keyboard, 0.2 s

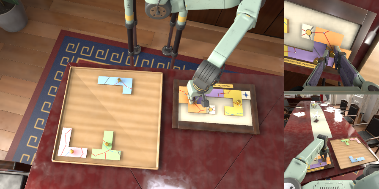R 224 996 368, 0 100 0, -98 0 -19, 14. Base. Camera 1050, 0 93 36, 100 0 0

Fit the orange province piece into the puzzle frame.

> f2 w1 x6
